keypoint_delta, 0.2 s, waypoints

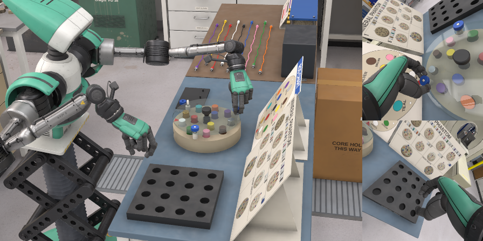R -166 859 1256, 0 100 0, 98 0 -19, 31, tips 15 24 124, 23 70 125, 6 70 125, -10 40 66, -22 39 59. L 154 946 1637, 0 100 1, -13 -1 99, 23, tips 18 -27 124, 24 -65 125, 6 -66 125, -9 -40 61, -21 -40 55. Base. Camera 1039, -3 52 86, 100 5 0

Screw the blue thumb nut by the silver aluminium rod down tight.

R500500500504500500495500502t500500500i501500500m500500500r500500500l500500500 L500500500467501487529501512t497497500i500497500m500501500r499500505l500501505 B500500500
